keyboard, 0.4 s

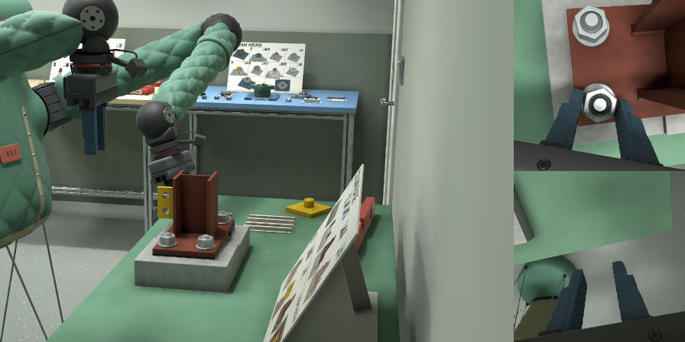R -264 267 1221, 0 100 0, -15 0 -99, 28. L -153 499 1638, 34 92 -17, -45 0 -89, 34. Camera 602, 0 24 97, 100 -2 0

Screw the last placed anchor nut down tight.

L> r1 x8
